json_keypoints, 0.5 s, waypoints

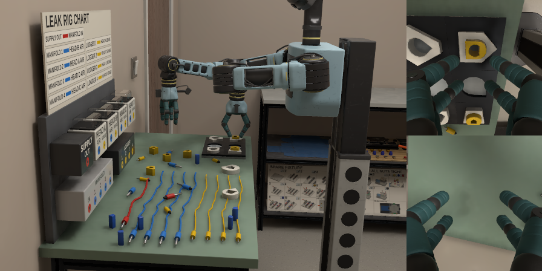R 574 -157 94, 0 0 -100, -33 94 1, 62, tips 19 -39 131, 19 39 131, -19 39 131, -19 -39 131. L 306 -129 53, 1 0 -100, -100 0 -1, 37, tips 19 27 131, 19 -26 131, -19 -22 130, -19 22 130. Base. Camera 307 1785 542, 6 -97 -25, -100 -7 2
{"right": {"points": [574.5, -157.6, 213.9, 587.5, -195.8, 93.7, 560.3, -118.6, 94.1], "thumb": [18.6, -38.8, 131.3], "index": [18.6, 39.2, 131.0], "middle": [-18.6, 39.4, 131.0], "ring": [-18.6, -38.6, 130.7]}, "left": {"points": [305.1, -128.9, 173.4, 277.4, -128.9, 53.2, 334.1, -128.9, 53.5], "thumb": [18.8, 26.7, 130.9], "index": [18.6, -26.3, 131.1], "middle": [-18.6, -22.2, 130.0], "ring": [-18.6, 22.1, 130.0]}, "base": [0.0, 0.0, 0.000]}

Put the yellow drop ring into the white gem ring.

{"right": {"points": [552.6, -98.9, 208.9, 565.8, -137.2, 88.7, 540.0, -59.2, 89.1], "thumb": [18.6, -39.0, 131.3], "index": [18.6, 39.6, 130.9], "ring": [-18.6, -39.5, 130.7]}, "left": {"points": [329.0, 13.2, 192.0, 310.5, -5.8, 71.7, 349.0, 34.1, 72.2], "thumb": [18.8, 26.0, 130.9], "index": [18.6, -25.6, 131.0], "middle": [-18.6, -25.2, 131.0], "ring": [-18.6, 25.6, 130.4]}, "base": [-0.1, -0.1, 0.000]}
